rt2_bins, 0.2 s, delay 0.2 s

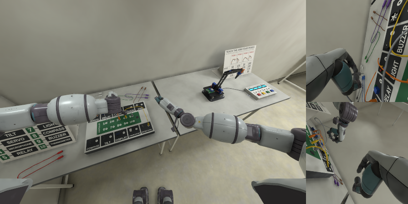R 616 -52 151, 77 28 -58, 29 66 70, 5, tips 24 40 133, 27 77 136, 9 54 93. L 617 351 138, 12 71 -70, -99 8 -9, 0, tips 24 -43 133, 27 -69 136, 9 -56 78. Base. Head 0 51. Camera 133 0 740, 63 0 -78, 0 -100 0

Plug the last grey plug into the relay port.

0 128 128 128 128 128 128 244 128 128 128 128 128 128 128 128 128 125 130 109 134 127 124 255 128 128 128 128 128 128 128 128 128 128 128 128 128 128
